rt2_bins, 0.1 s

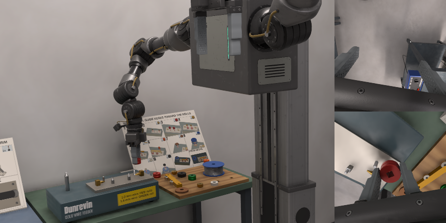R 248 -480 915, 0 0 -100, -61 -79 0, 35. L 411 481 1386, 0 0 -100, 0 100 0, 110. Base. Camera 848 1226 1417, -40 -90 -17, -91 41 -5

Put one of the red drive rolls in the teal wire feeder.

0 145 138 129 128 128 146 197 128 128 128 128 128 128 0 128 128 128
